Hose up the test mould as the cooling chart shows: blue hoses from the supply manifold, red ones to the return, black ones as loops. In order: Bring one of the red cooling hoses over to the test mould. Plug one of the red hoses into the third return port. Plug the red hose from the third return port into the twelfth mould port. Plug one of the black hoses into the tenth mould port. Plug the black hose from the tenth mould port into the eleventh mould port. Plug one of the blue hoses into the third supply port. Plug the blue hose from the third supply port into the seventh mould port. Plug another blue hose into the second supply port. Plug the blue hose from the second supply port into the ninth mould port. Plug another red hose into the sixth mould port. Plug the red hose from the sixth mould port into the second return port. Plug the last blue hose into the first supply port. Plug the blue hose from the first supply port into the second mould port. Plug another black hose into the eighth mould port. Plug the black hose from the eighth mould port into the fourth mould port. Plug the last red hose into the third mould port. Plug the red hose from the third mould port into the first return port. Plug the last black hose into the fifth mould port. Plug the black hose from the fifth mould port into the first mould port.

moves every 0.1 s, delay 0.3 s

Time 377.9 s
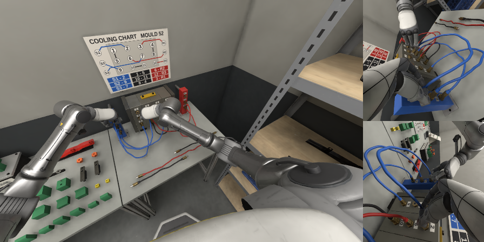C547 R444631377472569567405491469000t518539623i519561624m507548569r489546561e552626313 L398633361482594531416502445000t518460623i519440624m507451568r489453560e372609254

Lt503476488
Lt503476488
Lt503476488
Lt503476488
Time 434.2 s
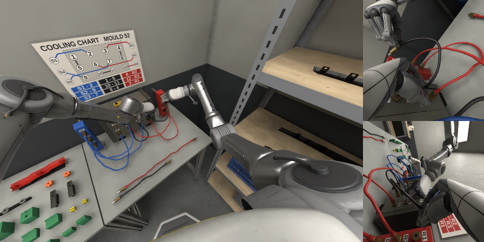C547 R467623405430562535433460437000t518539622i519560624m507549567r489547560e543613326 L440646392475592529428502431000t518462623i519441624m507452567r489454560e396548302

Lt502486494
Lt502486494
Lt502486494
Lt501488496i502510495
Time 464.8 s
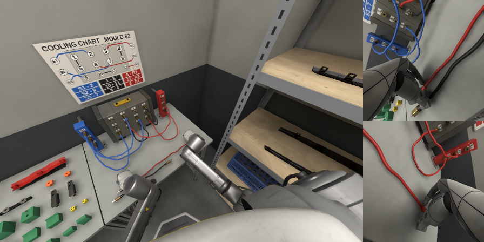C547 R512678366538588529443498582009t517532622i518568623m507547580r489543571e564648265 L423679293465591478562504421007t517466622i518433624m507453581r489456572e434650201

Rt500502500i500498500 Lt500497500i500502500
R500499500t501504500i501495500 L499501500t501494500i501505500
Rt501504500
Rt501504500i501495500 Lt501494500i501505500
Rt501504500i500495500 L500501500t501494499i500505500
Rt501504500i500495500 Lt501496499i500503499m500500499r500500499
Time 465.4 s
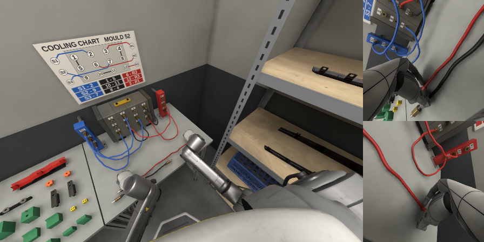C547 R512678366538588529443498582006t517535622i519565624m507547580r489543571e564648266 L423679293465591478562504421003t517463623i519435624m507453581r489456572e434650201

Rt500501499i500498499 Lt501491497i501507497m500500497r500500497
Rt500505498i501495497m500500498r500500498 Lt502487495i502511495m500500496
Rt501509497i502492495m500500496r500500497 Lt502486495i502511495r500500497
Rt501510497i502491496r500500497 Lt502487495i502510495m500500497r500500497
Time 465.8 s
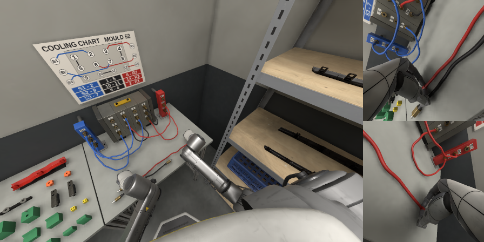C547 R512677366538588529443498582000t518538622i519561624m507547580r489543571e564648266 L423679293465591478562504421000t518462623i519438624m507453580r489456571e434650201

Rt501507498i501494497m500500497r500500497 Lt502487495m500500497r500500497
Rt500504499i500496499m500500497r500500497 Lt501487495m500500497r500500497
Rt500504499m500500497r500500497 L500500500t501487495m500500497r500500497
R499496499t500504499m500500497r500501497 L500495502
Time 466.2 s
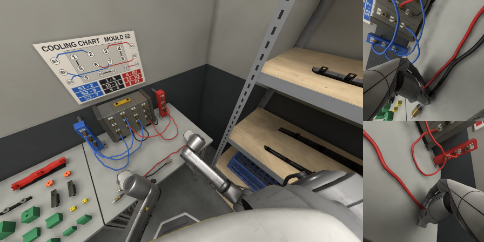C547 R512678366538588529443498582000t518539622i520561623m507547576r489543568e563648266 L423679293465591478562504421000t518461623i520439624m507453576r489456567e434650201

R498491499m500500497r500501497 L500488505500501500500t501487495m500500497r500499497
R496485500501499500500 L501480509501503500500t501489496i501508496m500500497r500499497
R494481500m500501498r500501498 L502474511501504500500t501492498i500505498m500500497
R494479500500499500500 L503473511500504500500t501493498i500504498m500499498r500499499
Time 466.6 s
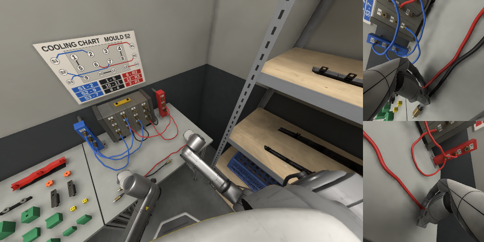C547 R512677366538588529443498582000t518539622i519561624m507548572r489544565e564648266 L423678293465591478562504421000t518460623i520439624m507453572r489456564e434650201

R494479500500499500500 L503472511500504500500t501493498m500498499
R493479500 L503473511500505500500i501505498m500499500e496500521
R492479500500499500500 L503474513500506500500r500500501
R492479499500499500500 L504476515500507501500
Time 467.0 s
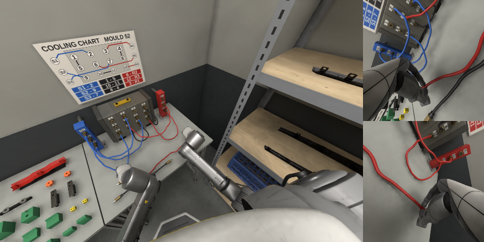C547 R510669367537588530441497581000t518539622i519561624m507549570r489545562e562648268 L424668298464591480557505418000t518460623i519438624m507453569r489455561e434650207

R494479499500498500500 L505477516500507501500
R494479500 L507476516500508501500
R495480500500498499500 L507476516500509500500
R495480500500498499500 L507477516501509500500
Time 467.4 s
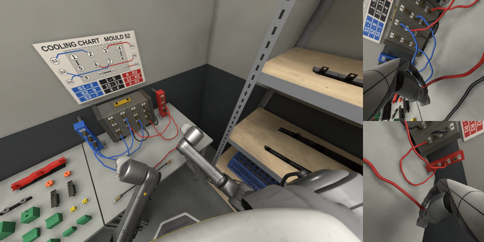C547 R507661367536588531440497580000t518539622i519561624m507549570r489545562e560647271 L425658304462591484550505413000t518460623i519438624m507452569r489454562e433650215

R495479502500497500500 L507478517501509501500
R495478503500497500500 L507477517500509501500e494495526
R495479502500496500500 L507477518500509501500
R495479503500496499500 L507477518500509500500
